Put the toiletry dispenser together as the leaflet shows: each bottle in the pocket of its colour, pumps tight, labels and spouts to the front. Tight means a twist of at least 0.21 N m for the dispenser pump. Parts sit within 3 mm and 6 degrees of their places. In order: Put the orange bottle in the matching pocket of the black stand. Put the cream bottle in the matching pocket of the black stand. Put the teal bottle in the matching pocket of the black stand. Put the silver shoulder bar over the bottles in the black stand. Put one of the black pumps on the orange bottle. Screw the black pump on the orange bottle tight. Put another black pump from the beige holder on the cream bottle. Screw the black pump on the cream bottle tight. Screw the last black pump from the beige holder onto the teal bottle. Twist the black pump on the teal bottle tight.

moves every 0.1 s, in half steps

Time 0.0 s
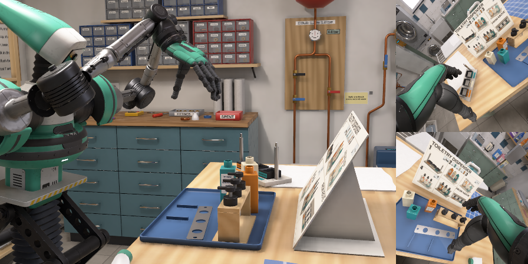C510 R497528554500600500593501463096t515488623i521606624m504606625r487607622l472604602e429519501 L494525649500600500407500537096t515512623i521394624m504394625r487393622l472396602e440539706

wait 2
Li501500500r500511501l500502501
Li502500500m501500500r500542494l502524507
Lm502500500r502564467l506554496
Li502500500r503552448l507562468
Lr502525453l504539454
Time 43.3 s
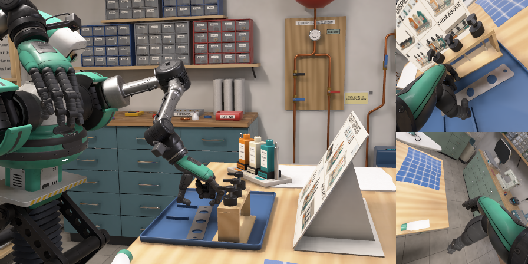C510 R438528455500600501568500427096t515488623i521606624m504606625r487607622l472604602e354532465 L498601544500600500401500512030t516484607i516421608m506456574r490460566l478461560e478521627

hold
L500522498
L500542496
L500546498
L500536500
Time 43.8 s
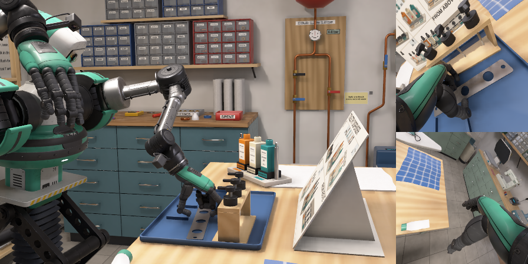C510 R438528455500600501568500427096t515488623i521606624m504606625r487607622l472604602e354532465 L498609544500600500401500512030t516484607i516421608m506456574r490460566l478461560e479525625

L500526500e500510492
L498518500e498504490
L500508500
hold
hold
hold
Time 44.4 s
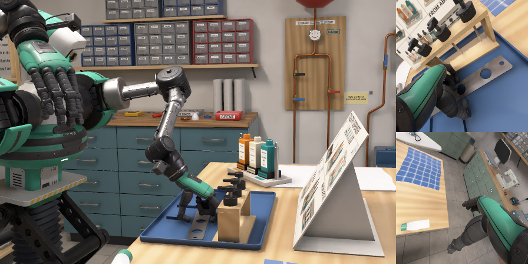C510 R438528455500600501568500427096t515488623i521606624m504606625r487607622l472604602e354531465 L498612544500600500401500512030t516484607i516421608m506456574r490460566l478461560e479526624

L500502504
Lt500498499i500503500
L500502504t501496499i501505500
hold
Lt501495500i501505500
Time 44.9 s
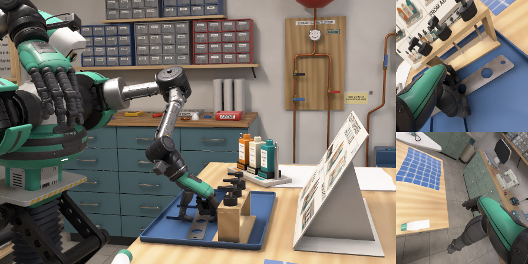C510 R438528455500600501568500427096t515488623i521606624m504606625r487607622l472604602e354531465 L498612544500600500401500512024t516481606i517426607m506456574r490460566l478461560e479526624

L500500500i500505500
L500496500i500505500
L500492500t500502500i500501500
L500488502t499500499i500502499m500500499r500500499l500500499
L500482502t500497498i501503498m500500497r500500497l501500497
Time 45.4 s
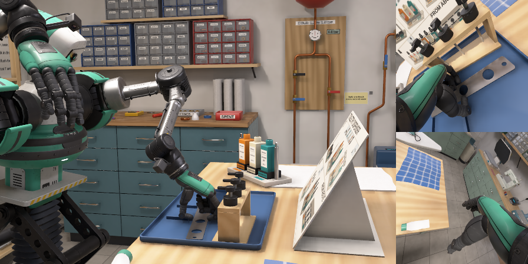C510 R438528455500600501568500427096t515488623i521606624m504606625r487607622l472604602e354531465 L498611544500600500401500512022t517480607i517429607m506456574r490460566l478461559e479526625

L500480500t500494499i501505499
L500480500t501494499i501505499m500500497r500500497
L500482500t501497501i500503502m500500503r500500503l500500502
L498482500t501498501i500503502r500500503
Lt500498501i500503501m500500503
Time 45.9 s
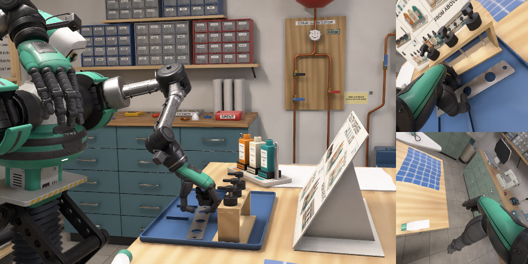C510 R438528455500600501568500427096t515488623i521606624m504606625r487607622l472604602e354531465 L498606544500600500401500512012t518473606i518435608m506457574r490460566l479461559e479523626

Lt500497500i500505500l500500501
Lt500496500i501505500
Lt500496500i501505500
Li501505500
Lt500497500i500505500
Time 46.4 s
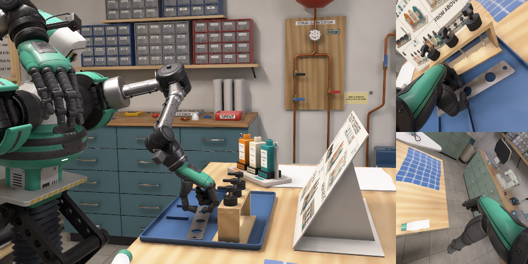C510 R438528455500600501568500427096t515488623i521606624m504606625r487607622l472604602e354531465 L498606544500600500401500512004t517468606i519442608m506457574r490460566l479461560e479523626

Lt500497500i500505500
Lt500497500i500505500
Lt500496500i501505500
hold
Lt500503500i499491500
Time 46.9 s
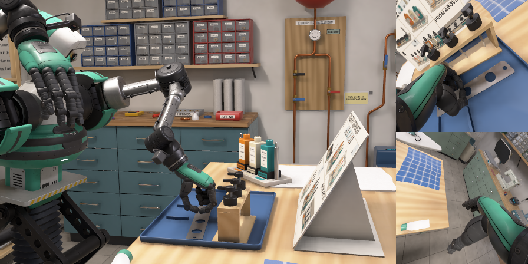C510 R438528455500600501568500427096t515488623i521606624m504606625r487607622l472604602e354531465 L498606544500600500401500512000t517463607i519449608m506457574r490460566l479461560e479523626

Lt500510500i498484499
Lt499516500i497480499
Lt497517501i497481499
Lt498512501
Lt499507500i499493500
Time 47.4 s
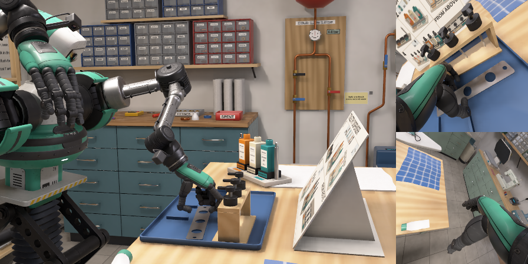C510 R438528455500600501568500427096t515488623i521606624m504606625r487607622l472604602e354531465 L498606544500600500401500512028t515483607i516423607m506457574r490460566l479461560e479523626

hold
hold
L500506500
L498518500
L498526500
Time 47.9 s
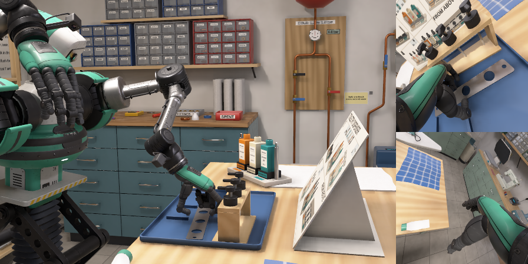C510 R438528455500600501568500427096t515488623i521606624m504606625r487607622l472604602e354531465 L498608544500600500401500512030t516485607i516422607m506457574r490460566l479461560e479524626

L498524500
L498518502
L498514502e498498492
L500510502e498498492
L500504500e500502498
